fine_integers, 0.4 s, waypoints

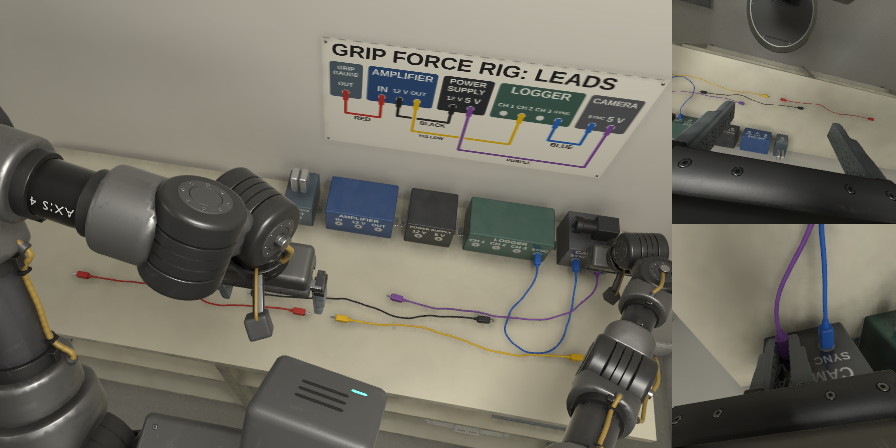R 677 -524 48, 26 0 -96, 0 100 0, 13. L 305 88 547, 0 0 -100, 0 100 0, 110. Base. Camera 57 -42 1235, 47 9 -88, 18 -98 -1
67724,-52365,4799,55,28742,-46,1294,30519,8836,54657,17,-31405,15,11000,0,0,0

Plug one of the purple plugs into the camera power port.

67369,-52271,4810,45,28824,-62,2761,30403,8909,54672,16,-31415,22,11000,-33,0,-13
